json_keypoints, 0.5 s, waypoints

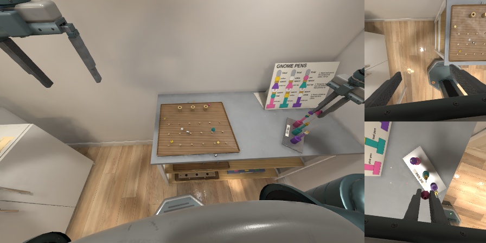R 396 -732 1022, -1 2 -100, -100 -6 0, 21. L 504 249 1249, 0 0 -100, 0 -100 0, 128. Base. Camera 128 -16 1457, 61 -11 -79, -18 -98 0
{"right": {"points": [396.8, -733.8, 1142.3, 416.6, -730.4, 1022.2, 375.8, -732.7, 1022.4]}, "left": {"points": [503.8, 248.5, 1369.3, 503.6, 174.7, 1249.1, 503.6, 322.7, 1249.4]}, "base": [0.0, 0.0, 0.000]}

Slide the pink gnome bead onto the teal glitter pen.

{"right": {"points": [401.6, -758.8, 1137.9, 420.4, -757.7, 1017.9, 382.7, -759.8, 1017.9]}, "left": {"points": [503.8, 248.9, 1369.3, 503.5, 174.9, 1249.2, 503.5, 322.9, 1249.3]}, "base": [0.1, -0.2, 0.000]}
